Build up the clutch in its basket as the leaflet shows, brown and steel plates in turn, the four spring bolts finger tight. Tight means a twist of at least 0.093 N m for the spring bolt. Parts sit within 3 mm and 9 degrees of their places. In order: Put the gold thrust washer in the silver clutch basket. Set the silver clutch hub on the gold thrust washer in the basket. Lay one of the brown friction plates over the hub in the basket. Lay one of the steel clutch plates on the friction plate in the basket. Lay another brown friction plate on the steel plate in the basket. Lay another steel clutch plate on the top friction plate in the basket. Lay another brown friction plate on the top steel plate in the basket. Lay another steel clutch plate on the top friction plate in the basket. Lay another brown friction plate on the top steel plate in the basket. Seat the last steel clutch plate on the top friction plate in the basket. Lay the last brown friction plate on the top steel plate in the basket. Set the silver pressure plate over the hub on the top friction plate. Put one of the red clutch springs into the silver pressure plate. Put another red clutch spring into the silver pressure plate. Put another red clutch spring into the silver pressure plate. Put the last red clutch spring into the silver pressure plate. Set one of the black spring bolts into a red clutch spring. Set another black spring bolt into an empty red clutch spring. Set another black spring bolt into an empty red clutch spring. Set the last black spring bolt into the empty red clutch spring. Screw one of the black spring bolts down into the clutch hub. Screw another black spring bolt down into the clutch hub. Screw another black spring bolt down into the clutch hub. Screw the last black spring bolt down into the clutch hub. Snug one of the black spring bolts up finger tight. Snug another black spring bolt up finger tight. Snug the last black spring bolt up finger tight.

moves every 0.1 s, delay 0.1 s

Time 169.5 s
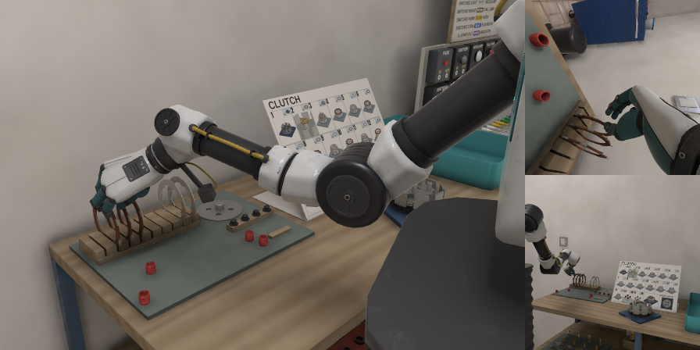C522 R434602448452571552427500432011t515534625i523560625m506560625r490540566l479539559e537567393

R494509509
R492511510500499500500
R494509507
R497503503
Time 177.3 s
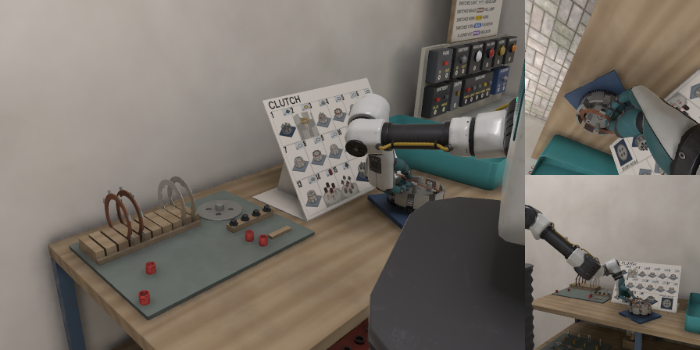C522 R588610500573539557468592478004t515538625i524558625m506557625r489543556l478541551e612558424

R484481488t500498500r500500501l500500501
R491478493i500499500m500499500r500500503l501498503
Rt500498500r500498506l501498505
Ri500501500r500499503l500499504
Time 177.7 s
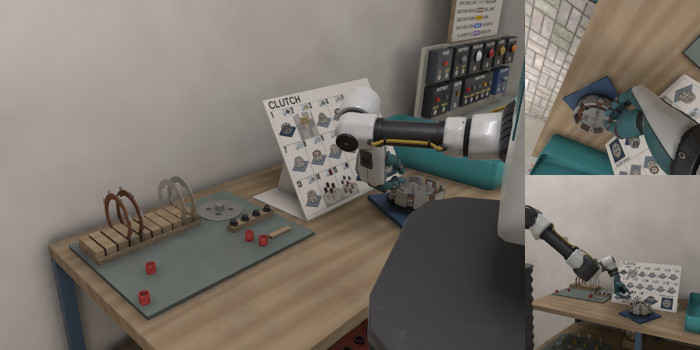C522 R582605496572539557468592478006t515537625i524557625m506558625r490543557l478541552e611559424

Rr501497504l500500502
Rm500501500r501498504l500500502
hold
Rr500500502
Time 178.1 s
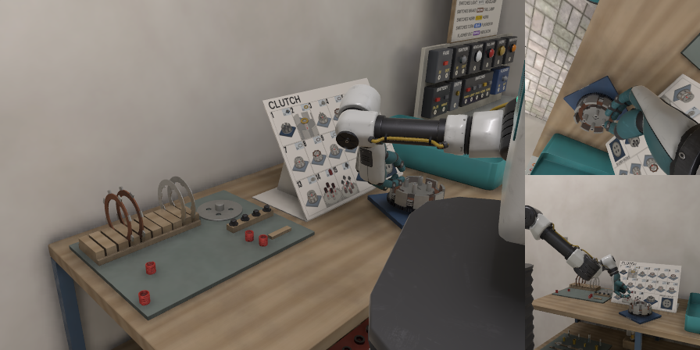C522 R582605495572539557468592478007t515536625i524558625m506558625r490540563l478540556e611559424

Rr499501501l501500502
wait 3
R499498500
hold
hold
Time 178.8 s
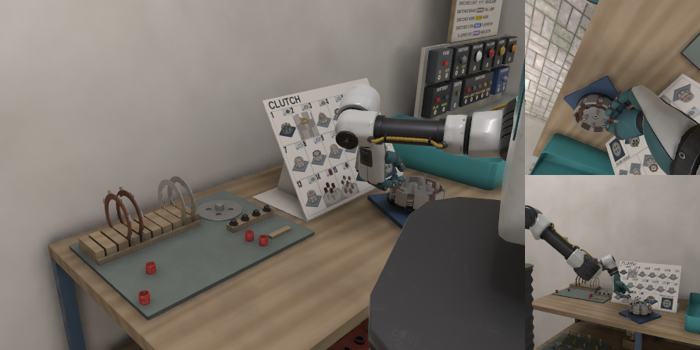C522 R582604496572539557468592478008t515536625i524558625m506559625r490540566l479540559e611559424

hold
R486499496499498504500t500498500i500502500m500501500
R470499493498495510500
R451497489498491516500
R440495486497488519500
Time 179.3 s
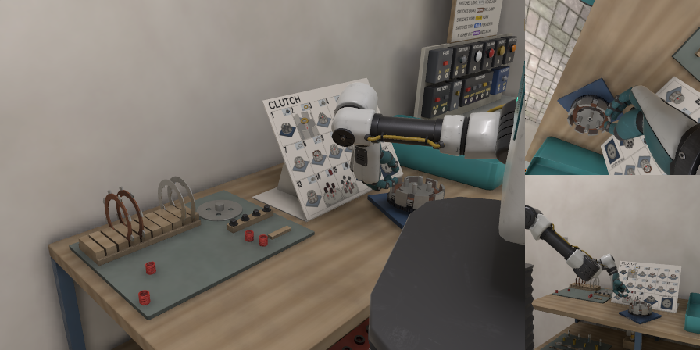C522 R576605495568544559463590476010t515534625i524560625m506559625r490540566l479540559e609560424

R434496484497487522500
R431497484497487523500
R433497484497487524500
R432496484497487524500
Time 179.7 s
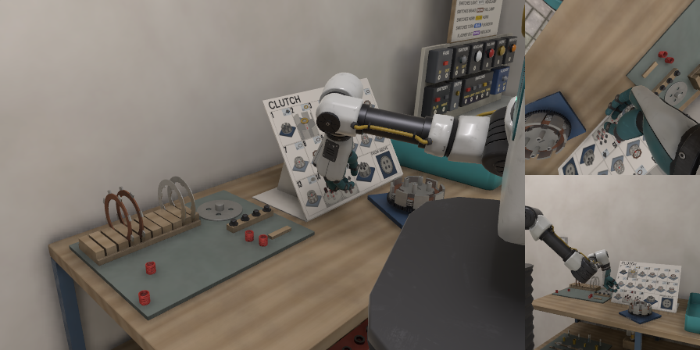C522 R550605490542562566444575465011t515534625i524560625m506560625r490540566l479540559e604564422

R433497483497487524500
R434498483497487525500
R435498483497487525500
R436497483498488525500
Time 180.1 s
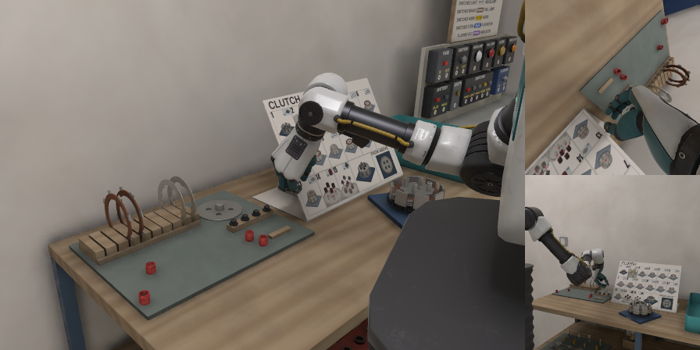C522 R521604483507573568430552451011t515534625i524560625m506560625r490540566l479540559e595569419

R435496482498489526500
R436497481498490526500
R435497481499490526500
R437498482499492525500
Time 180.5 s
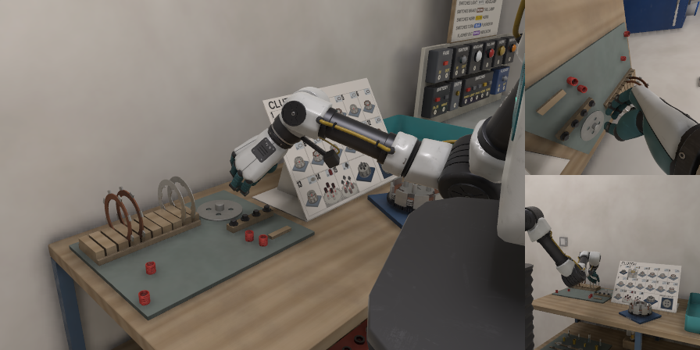C522 R493603477471571564425525439011t515534625i524560625m506560625r490540566l479540559e585573414

R446500486500495521500
R456503492500497516500
R470507500500498509500
R483508507
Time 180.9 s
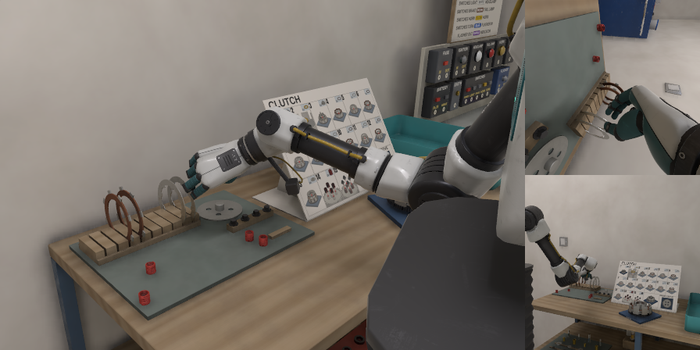C522 R469603471447559560426502432011t515534625i524560625m506560625r490540566l479540559e572576409

R494506506
hold
hold
hold
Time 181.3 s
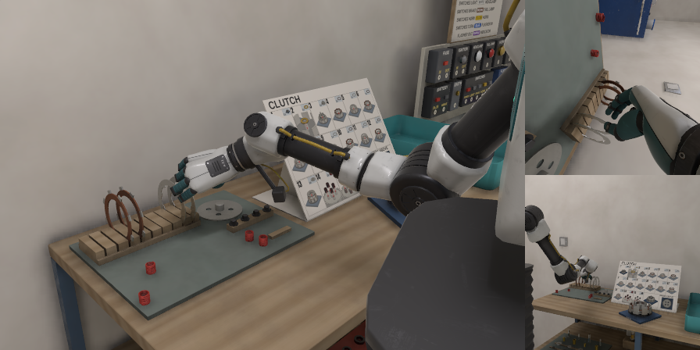C522 R464606474445558560427500432011t515534625i524560625m506560625r490540566l479540559e567574409

hold
hold
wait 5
R501497498
hold
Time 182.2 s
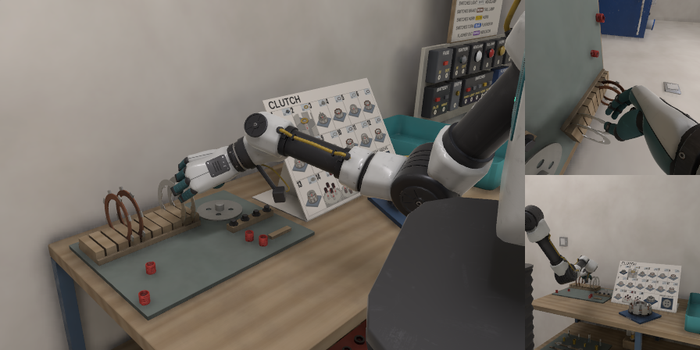C522 R465606474445558560427500432011t515534625i524560625m506560625r490540566l479540559e567574409

R501498499
hold
hold
R495503503
R490508507500500501500
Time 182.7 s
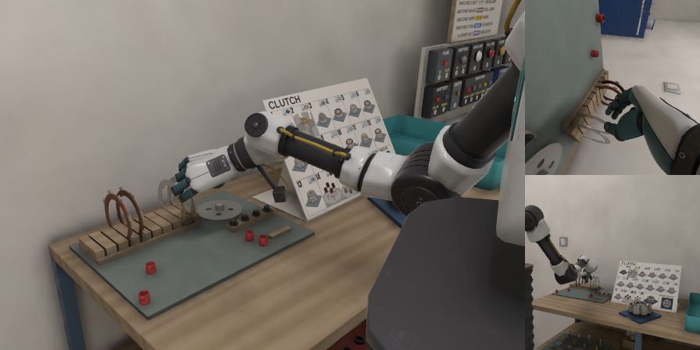C522 R465606474445558560427500432011t515534625i524560625m506560625r490540566l479540559e567574409

R489509509
R492507507
R496503504
hold
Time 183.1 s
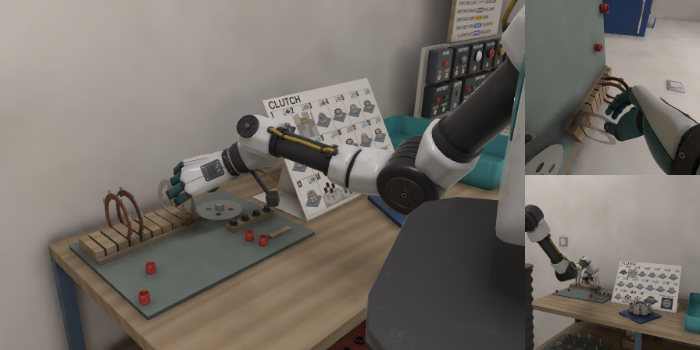C522 R461610477444558560427500432011t515534625i524560625m506560625r490540566l479540559e561571411

hold
hold
hold
Rt500506500i500496500m500495500
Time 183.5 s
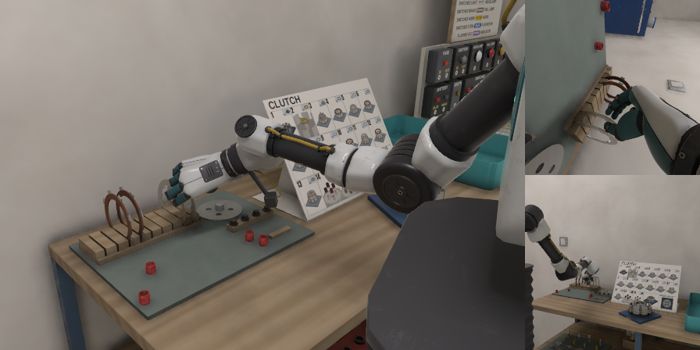C522 R461610478444558560427500432011t515534625i524560625m506560625r490540566l479540559e561571411

hold
Rt500506500i500495500m500495500
Rt500505500i500495500m500495500
Ri500495500m500495500
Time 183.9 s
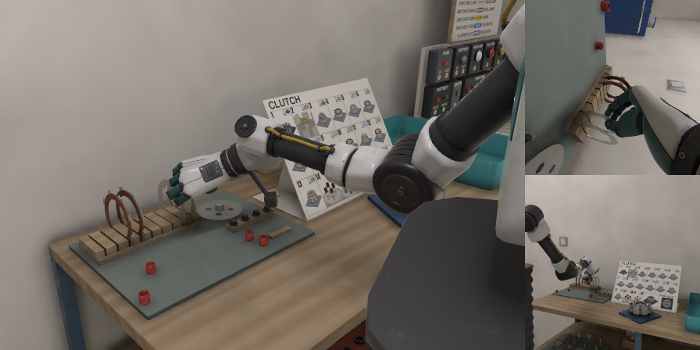C522 R460610478444558560427500432001t515539625i524555625m506555625r490540566l479540559e561571411

Rt500503499i500499500m500499499
Rt501512495i499497498m499496497r500500499l500500499
Rt502521491i498493496m499492495r500500497l500500497
Rt503525489i497489495m499489494
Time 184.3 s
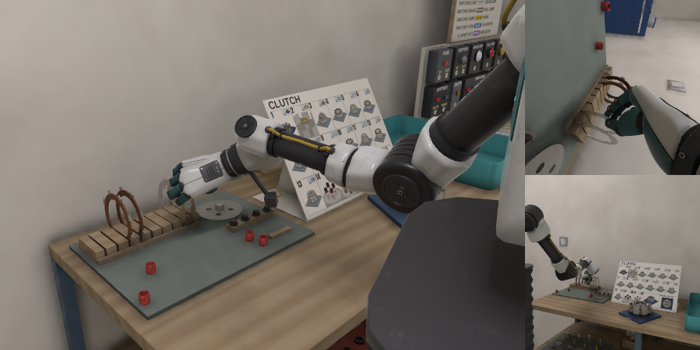C522 R461610478444558560427500432000t515541624i524554625m506554625r490540565l479540558e561571411

R501496498r500500497l501501498
R506490493r500500497l501501498
R512482487m499488494l501501498
R519475479r500500497l500500498
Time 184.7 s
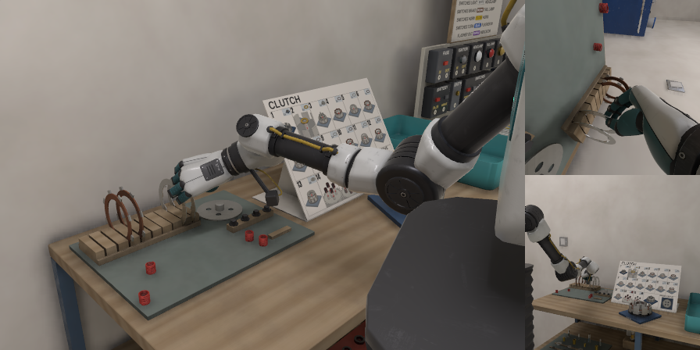C522 R462608476444558560427500432000t515542624i524554625m506554625r490540561l479541555e562571411

R523471474
R525471472t503523490r500501497l500500498
R525470473500500499500
R528471475499500497500
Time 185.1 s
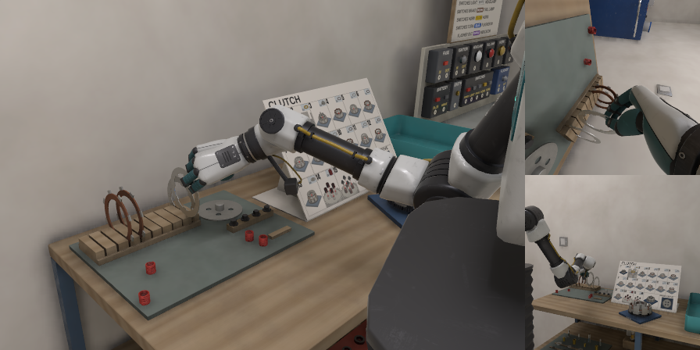C522 R471598466444558560427500432000t515542624i524554625m506553625r490541558l478541553e575577408

R534474480497502492500r500501498l500501499
R544482494493505481500
R554488509489509471500
R558493518488513466500r500502499l500500499
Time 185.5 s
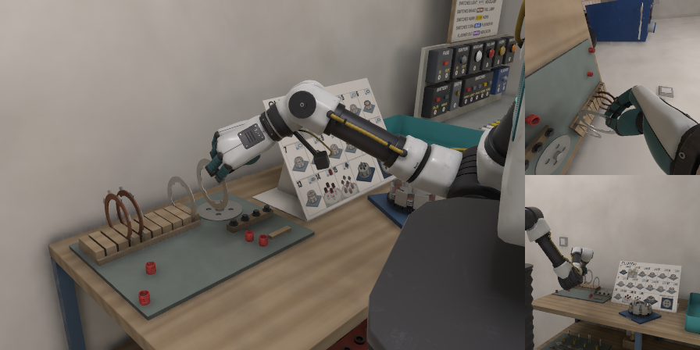C522 R487589461458570558425509435000t515543624i524554625m506554625r490542556l478542551e588575411

R559496519488515465500
R560497521490517466500
R559498522492517468500
R559499525495517471500
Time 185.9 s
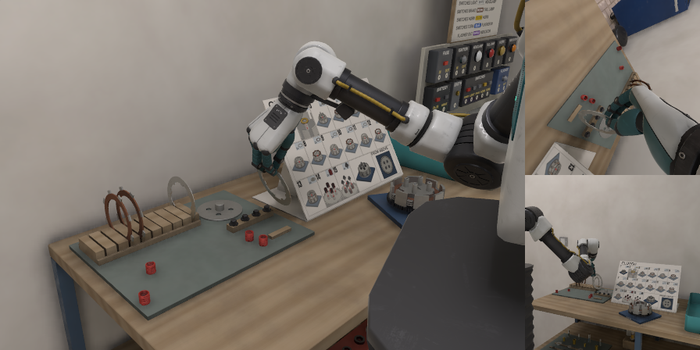C522 R513589469506587549422535448000t515543624i524554625m506553625r490543556l478542551e591566422

R558501528498517475500
R557502532502516478500
R556504535505514480500
R555504536507513481500
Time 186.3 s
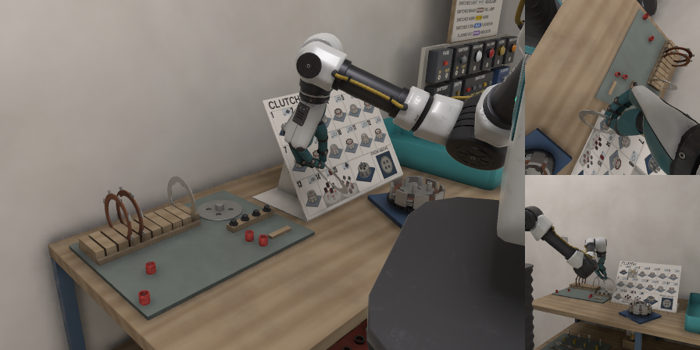C522 R538590480544579542428559464000t515543624i524554625m506554625r490543556l478542551e593560428

R555504536508513482500
R556504535507512482500
R557505534505512482500
R558506530502513482500
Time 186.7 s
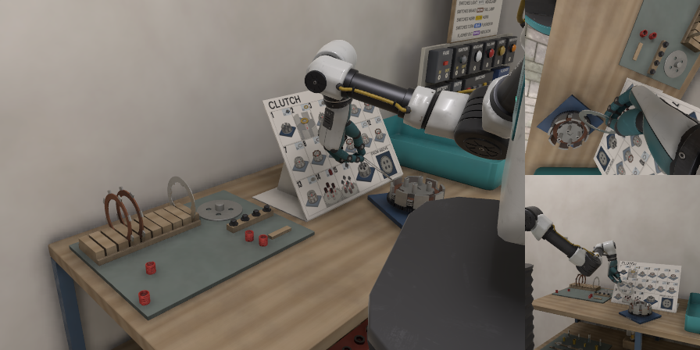C522 R561592495569561538440578482000t515543624i524554625m506553625r490543556l478542551e597557430

R556508525499513484500
R547510517498511487500
R535512510497508491500
R520514504498505495500
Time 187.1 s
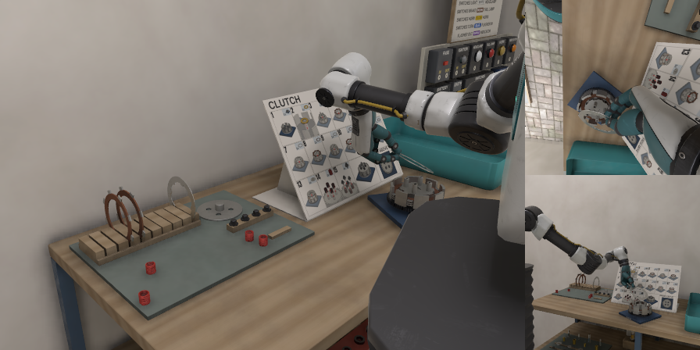C522 R582595504585546524455589490000t515543624i524554625m506553625r490543556l478542551e595555432

R508514500
R501509498
hold
hold
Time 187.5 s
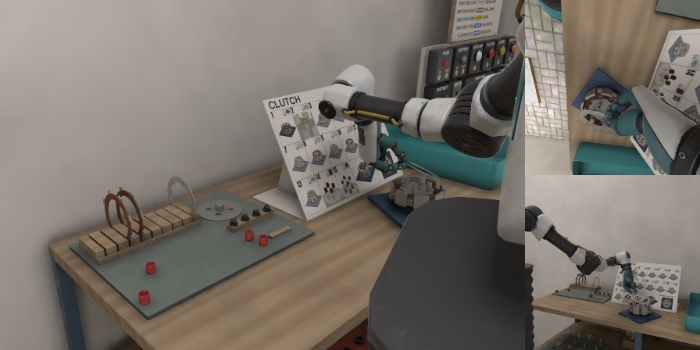C522 R586600504587544521457590490000t515543624i524554625m506553625r490543556l478542551e592556431

hold
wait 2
Rt502522490m499488493
hold
hold
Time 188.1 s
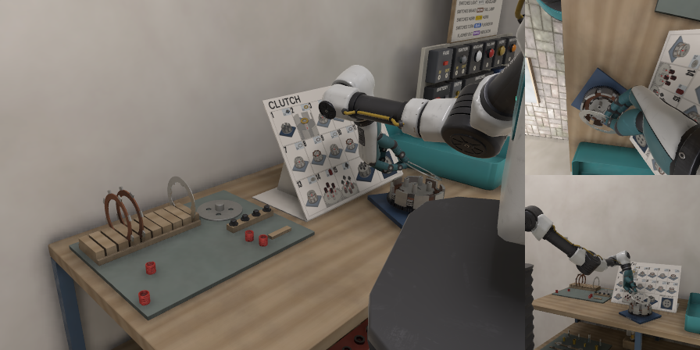C522 R586601504587544521457590490000t515543624i524554625m507553625r490543556l478542551e592556431

R501508500501500497500
R502517500501500494500
R501520499501500495500
R500515499501499497500
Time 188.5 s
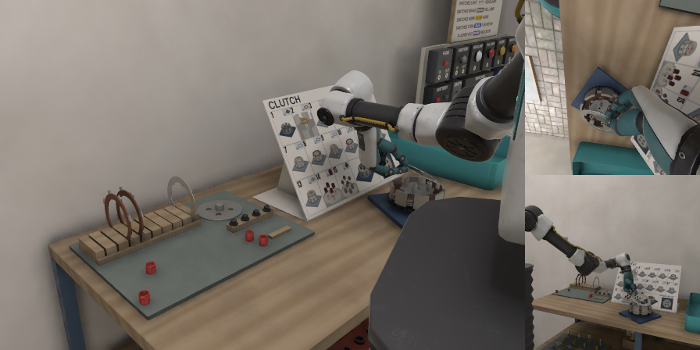C522 R586604505589541521460591490000t515542624i524554625m508553625r490543556l478542551e588558430

R500511498
R500509498
R500505498
hold
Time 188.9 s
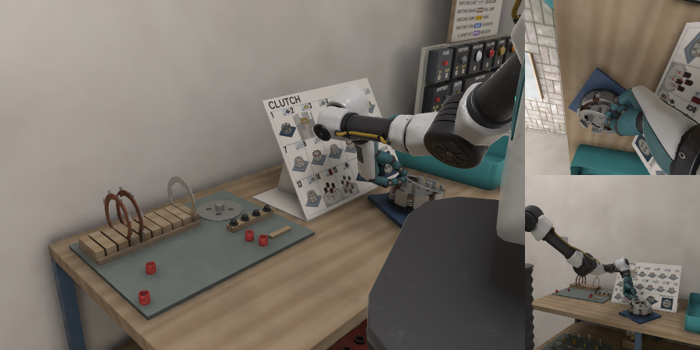C522 R586610505590538522463592490000t515542624i524554625m508553625r490543556l478542551e584560429

hold
hold
R501497499t501511496i499495498m498494497
R501496499t499500500i500499500m500499500
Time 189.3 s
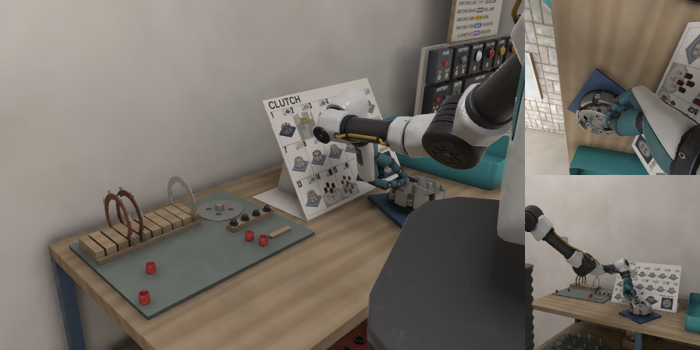C522 R586611505590538522463592491000t515542624i524554625m508553625r490543556l478542551e584560429

Rt500498500i500502500m501502500
R499497498t500496500i500504500m501504500
R489497495i500504500
R478495493i500503500m500503500
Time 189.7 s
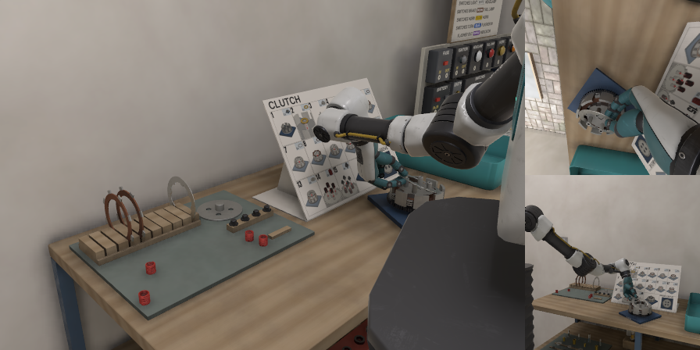C522 R586610505590538522463592491003t515539624i524557625m508557625r490543556l478542551e584560429

R478487493
R485479494t500498500i500499500r500499502l500499501
R495482497i500499500m499500500r500498504l500499503
R500491498r500497505l501498506
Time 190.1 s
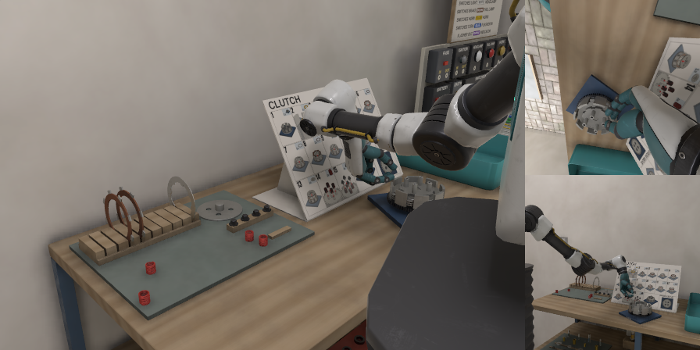C522 R578605503590538522463592491007t515537624i524558625m508559625r490543557l478541551e580560428

Rm499500500r500499506
Ri500501500m499500500l501500502
Rr500501503l500500502
Rr500500502
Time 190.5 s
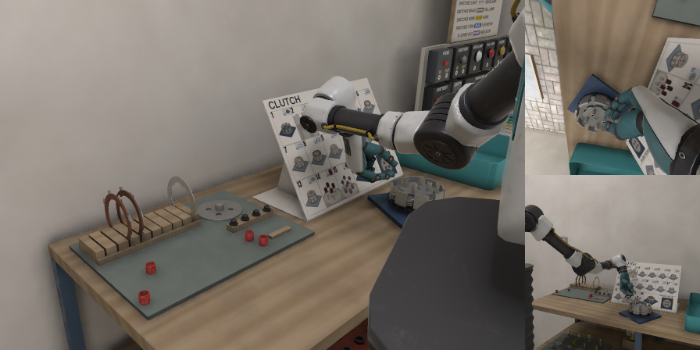C522 R579604503590538522463592491008t515536624i524558625m507559625r490541563l479540556e580560429

Rl500499502
Rr500499501l500500502
Rr500499501
R493499496500499501500t500498500i500501500m500501500l501500501
R480499490499496503500r500500501
R463499482498491506500
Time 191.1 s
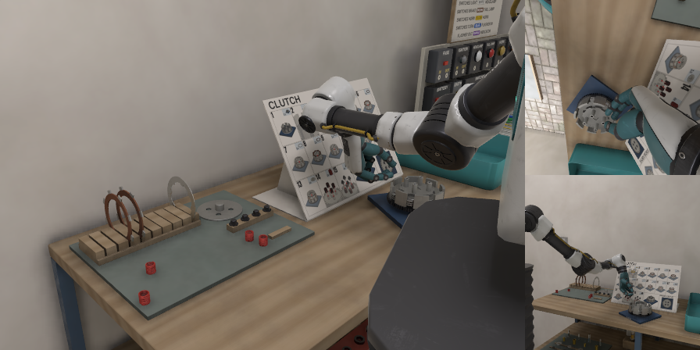C522 R577604502589539523462592490009t515535624i524559625m506559625r490540566l479539560e580560429

R447499475497487510500
R439498471497486512500
R436496470498486514500
R435495470499485516500
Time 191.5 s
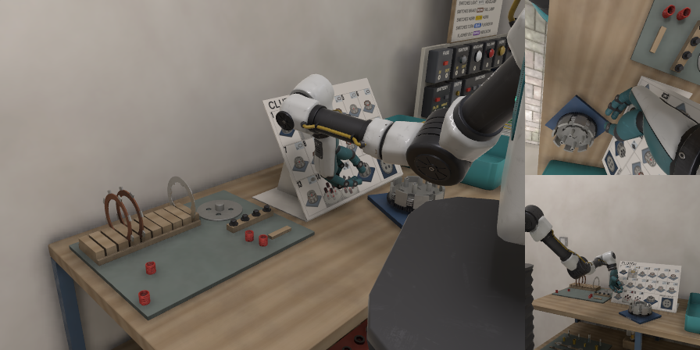C522 R555605493577552536452585479011t515534624i524560625m506560625r490540566l479539560e576565424

R436494472500486518500
R436494473500487519500
R436494474499487520500
R436494474499487520500
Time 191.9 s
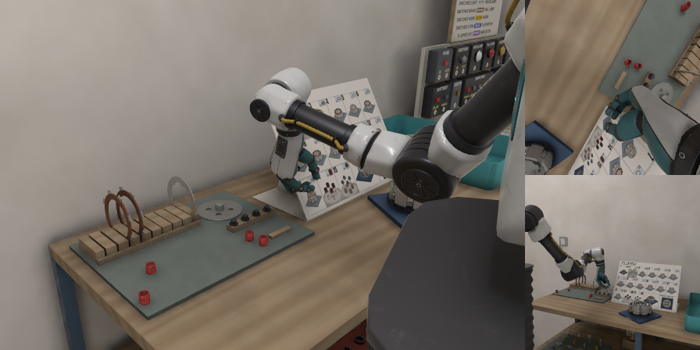C522 R527604483554569549438572468011t515534624i524560625m506560625r490540566l479539560e569569417

R436494473499488521500
R437493472499488521500
R437493472499488522500
R438493471499488522500
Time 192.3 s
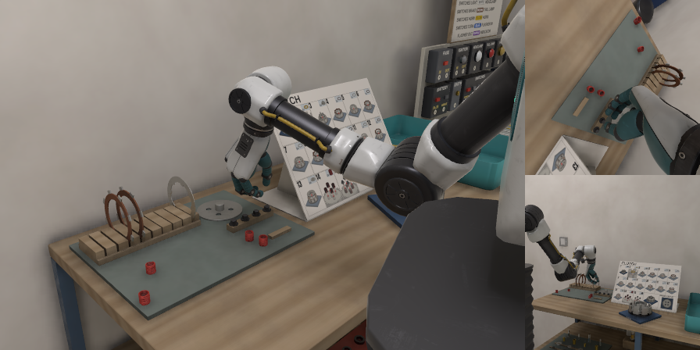C522 R500602473523580555427551456011t515534624i524560625m506560625r490540566l479539560e561572410

R438493471499488522500
R438493472500488523500
R438493472500489523500
R439493472500490523500
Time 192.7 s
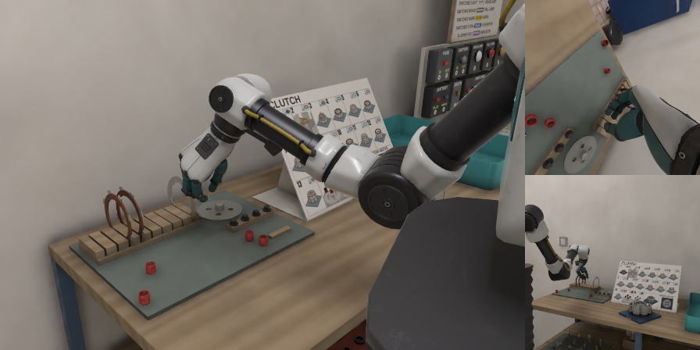C522 R473600462488583555423527443011t515534624i524560625m506560625r490540566l479539560e553573403

R439493473501490523500
R443495477501492521500
R452498484501494517500
R465503493500496511500
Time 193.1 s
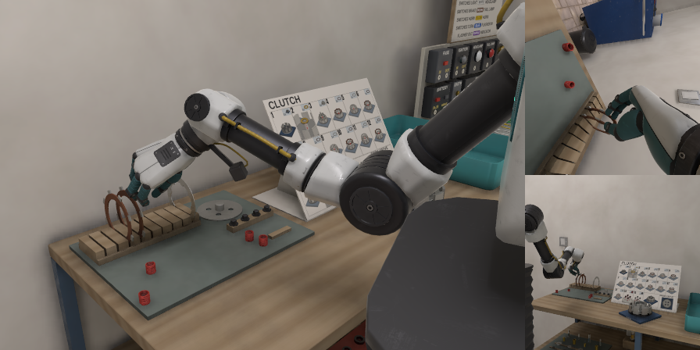C522 R447598452459574552425505434011t515534624i524560625m506560625r490540566l479539560e545572397

R479509501500498506500
R490510505
hold
hold
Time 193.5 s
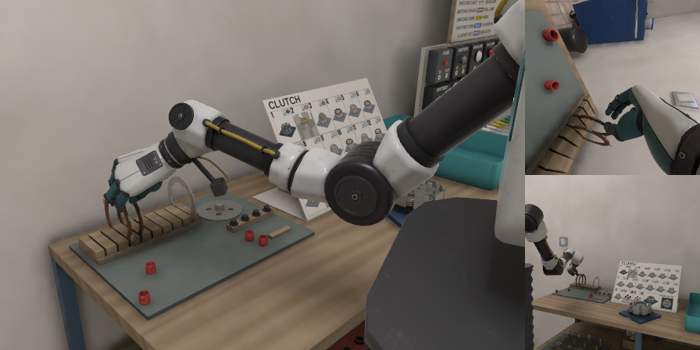C522 R438601453452571551427500432011t515534624i524560625m506560625r490540566l479539560e540568397

hold
hold
hold
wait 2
R498505503
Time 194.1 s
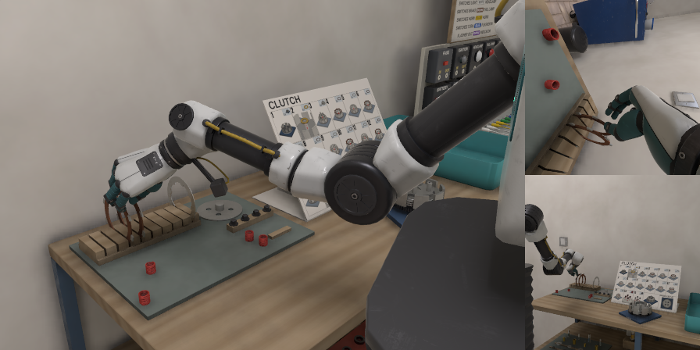C522 R439602453452571551427500432011t515534624i524560625m506560625r490540566l479539560e540568397

R495511507
R493513509
R493509507
hold
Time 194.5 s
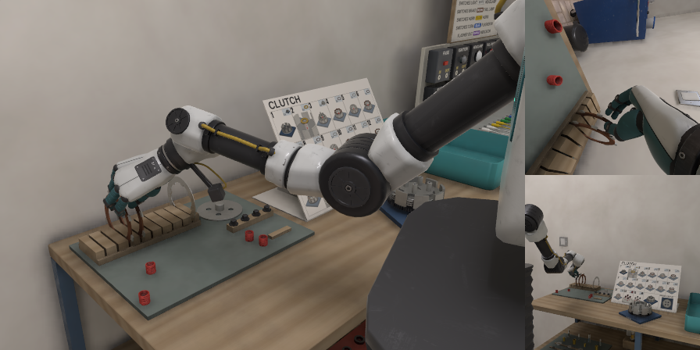C522 R437605456452571551427500432011t515534624i524560625m506560625r490540566l479539560e538565399

R500500499
R501498498501500500500
hold
hold
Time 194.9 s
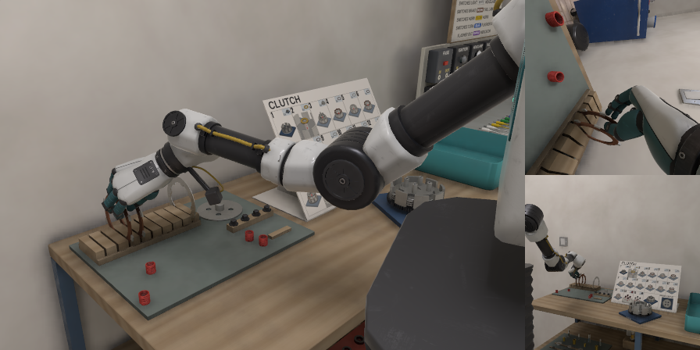C522 R436607457452571552427500432011t515534624i524560625m506560625r490540566l479539560e537564400

Rt500506500i500496500m500495500
hold
Rt500506500i500495500m500495500
Rt500505500i500495500m500494500
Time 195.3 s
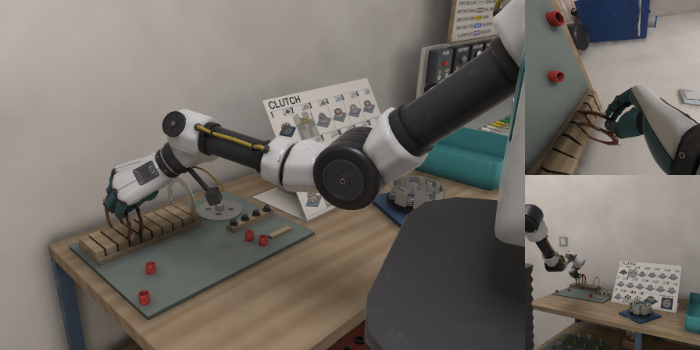C522 R436607457452571552427500432002t515538625i524556625m506555626r490540566l479539560e537564400

Rt500500499i500495500m500499500
R501498499t501507498i499498499m500497498
Rt502517494i498495497m499494496r500500498l500500498
Rt503525490i497492496m499490495r500500497l500500497
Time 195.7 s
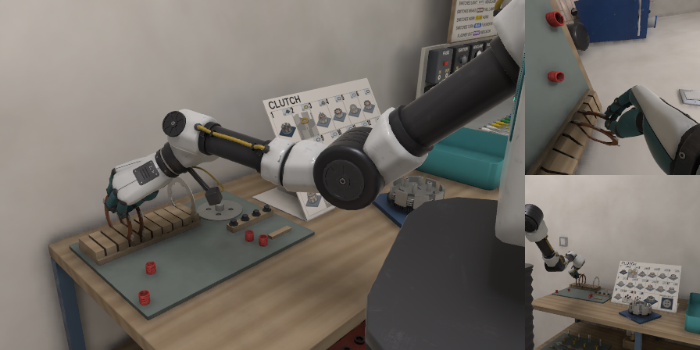C522 R436607457452571552427500432000t515539625i524554626m507554625r490540566l479539560e537564400

Rt503525489i497489495m499489494l501500497
R501496498m499488493r500500497l501500497
R505488493r500500497
R510479488l500500498
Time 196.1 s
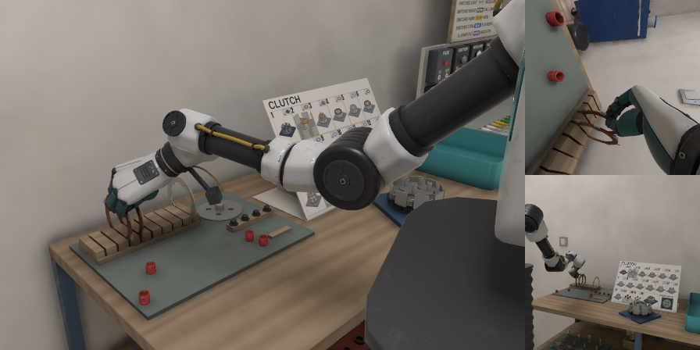C522 R436607457452571552427500432000t515541624i523554625m508554625r491540562l479539556e537564400

R516471481m497488494r499500497l500500498
R521465478
R523463475r500501497l500501498
R524463475
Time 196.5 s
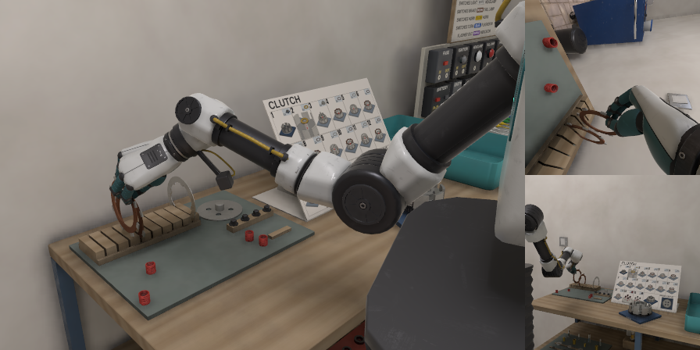C522 R443595450452571552427500432000t515541624i523554625m506553625r490540559l479539554e543571395

R528465478500501498500
R535467483499502495500r499501499l500501499
R547474492499504490500
R558482502499505486500
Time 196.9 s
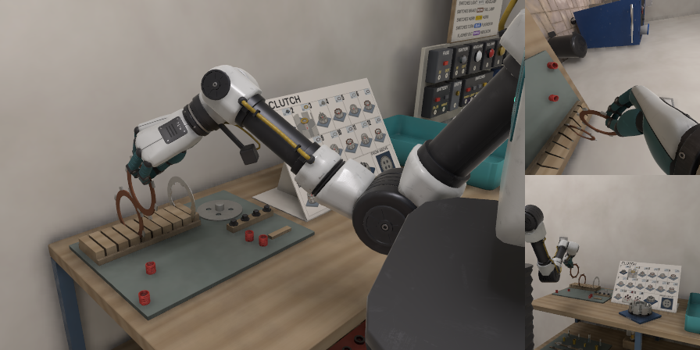C522 R455582442455573552426503433000t515541624i523554625m506553625r490541557l479541552e549576391

R564489510500506483500r500501499l500501499
R565493514501507482500
R564499518502508480500
R561503522503508480500
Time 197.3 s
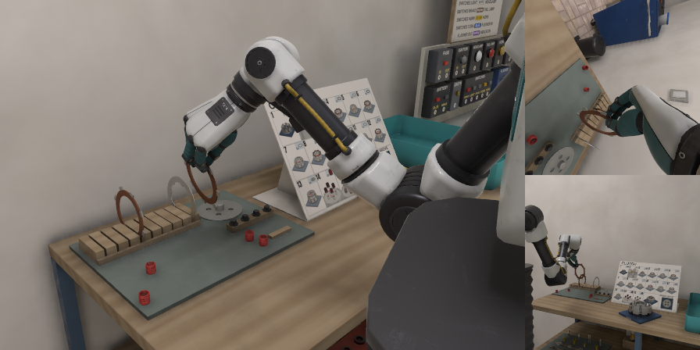C522 R482579446477580556423520440000t515541624i523554625m506553625r490542556l478542551e560578398

R560507527503507480500
R559509531504507480500
R558510533504507480500t502523490r500501499
R558511532504507480500
